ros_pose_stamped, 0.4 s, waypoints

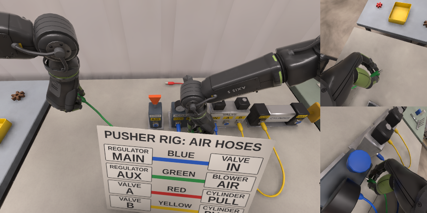R 391 -136 57, -5 30 -95, 3 -95 -30, 9, tips 16 34 124, 24 58 125, 6 57 125, -11 43 56, -22 42 51. L 419 241 233, 51 -9 -85, 65 -61 45, 10, tips 15 -34 124, 24 -58 125, 6 -59 125, -10 -43 56, -22 -42 51. Base. Camera 98 -1 599, 61 -1 -79, -2 -100 0
right_pose: {position: {x: 0.3907, y: -0.1356, z: 0.0571}, orientation: {x: -0.988, y: -0.019, z: 0.022, w: 0.153}}
right_gripper: {position: 0.0087}
right_thumb: {thumb_x: 0.0158, thumb_y: 0.0338, thumb_z: 0.1243}
right_index: {index_x: 0.0244, index_y: 0.0576, index_z: 0.1250}
right_middle: {middle_x: 0.0065, middle_y: 0.0574, middle_z: 0.1252}
right_ring: {ring_x: -0.0105, ring_y: 0.0434, ring_z: 0.0555}
right_little: {little_x: -0.0222, little_y: 0.0417, little_z: 0.0506}
left_pose: {position: {x: 0.4187, y: 0.2410, z: 0.2331}, orientation: {x: 0.870, y: 0.414, z: 0.220, w: 0.156}}
left_gripper: {position: 0.0096}
left_thumb: {thumb_x: 0.0152, thumb_y: -0.0341, thumb_z: 0.1240}
left_index: {index_x: 0.0244, index_y: -0.0584, index_z: 0.1252}
left_middle: {middle_x: 0.0058, middle_y: -0.0590, middle_z: 0.1249}
left_ring: {ring_x: -0.0105, ring_y: -0.0429, ring_z: 0.0557}
left_little: {little_x: -0.0219, little_y: -0.0417, little_z: 0.0505}
base: {forward: 0.0000, left: 0.0000, turn_left: 0.000}

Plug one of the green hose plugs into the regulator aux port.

right_pose: {position: {x: 0.3947, y: -0.1352, z: 0.0572}, orientation: {x: -0.988, y: -0.019, z: 0.021, w: 0.153}}
right_gripper: {position: 0.0000}
right_thumb: {thumb_x: 0.0186, thumb_y: 0.0620, thumb_z: 0.1122}
right_index: {index_x: 0.0216, index_y: 0.0451, index_z: 0.1200}
right_middle: {middle_x: 0.0052, middle_y: 0.0429, middle_z: 0.1176}
right_ring: {ring_x: -0.0107, ring_y: 0.0437, ring_z: 0.0553}
right_little: {little_x: -0.0217, little_y: 0.0417, little_z: 0.0510}
left_pose: {position: {x: 0.4187, y: 0.2409, z: 0.2332}, orientation: {x: 0.869, y: 0.414, z: 0.220, w: 0.156}}
left_gripper: {position: 0.0000}
left_thumb: {thumb_x: 0.0190, thumb_y: -0.0602, thumb_z: 0.1129}
left_index: {index_x: 0.0216, index_y: -0.0450, index_z: 0.1203}
left_middle: {middle_x: 0.0052, middle_y: -0.0462, middle_z: 0.1188}
left_ring: {ring_x: -0.0107, ring_y: -0.0431, ring_z: 0.0553}
left_little: {little_x: -0.0211, little_y: -0.0409, little_z: 0.0510}
base: {forward: 0.0003, left: 0.0000, turn_left: 0.000}
